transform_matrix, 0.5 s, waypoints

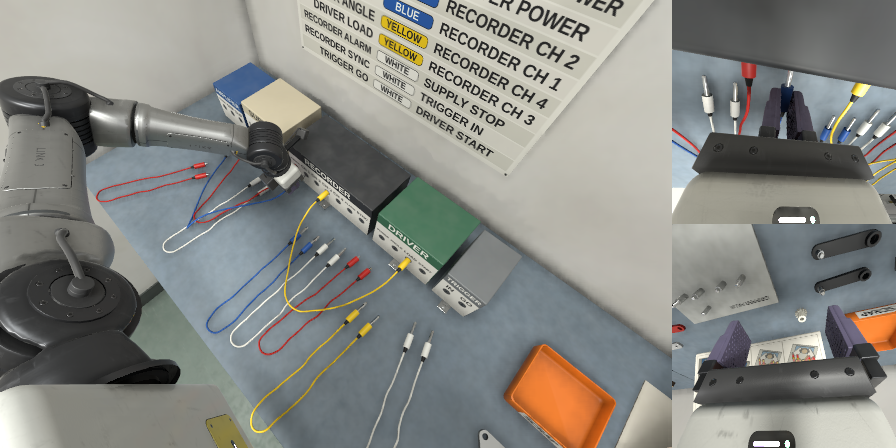R 356 -446 957, 0 0 -100, 0 100 0, 94. L 401 472 881, 21 2 -98, 9 -100 0, 12. Base. Head 50 62. Camera 201 49 1513, 30 36 -88, 77 -64 0
right matrix: -1.000 -0.001 0.000 0.356 -0.001 1.000 -0.001 -0.446 0.000 -0.001 -1.000 0.957; gripper: 0.094
left matrix: 0.974 0.093 0.206 0.401 0.091 -0.996 0.018 0.472 0.207 0.001 -0.978 0.881; gripper: 0.012
base: 0.000 0.000 0.000
head: 0.871 1.081

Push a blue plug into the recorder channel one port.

left matrix: 0.974 0.093 0.207 0.410 0.091 -0.996 0.019 0.474 0.207 0.001 -0.978 0.881; gripper: 0.000
